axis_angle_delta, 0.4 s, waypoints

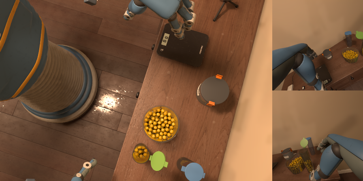R 639 -342 217, 30 66 -69, 95 -29 12, 116, tips 27 4 198, 37 146 200, 7 146 200, -22 147 194. L 643 192 398, 0 0 -100, -100 0 0, 154, tips 26 17 196, 37 -167 198, 7 -168 200, -22 -169 194. Camera 699 -149 1159, -6 15 -99, 95 31 -1

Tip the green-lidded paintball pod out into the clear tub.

right position: 2.8 1.6 -7.6; rotation: 0.91 -0.28 -0.30 28.4; gripper: 11.6; thumb: 0.0 0.0 0.0; index: 0.0 0.0 0.0; middle: 0.0 0.0 0.0; ring: 0.0 0.0 0.0
left position: 0.0 0.0 0.0; rotation: -0.83 0.55 -0.01 0.1
